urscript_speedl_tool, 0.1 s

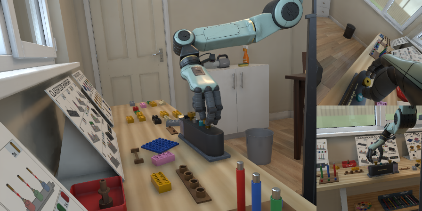R 131 209 731, -2 100 -1, 24 0 -97, 38, tips 19 27 148, 30 85 150, 8 85 150, -13 49 80. Base. Camera 325, -2 21 98, 100 9 0

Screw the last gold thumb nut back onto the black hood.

speedl(in_tool([-0.004, -0.003, 0.000, 0.06, -0.06, -1.65]), a=5)
rq_move(170)
set_thumb([0.000, 0.000, 0.000])
set_index([0.000, 0.000, 0.000])
set_middle([0.000, 0.000, 0.000])
set_ring([0.000, 0.000, 0.000])
set_base([0.000, 0.000, 0.00])
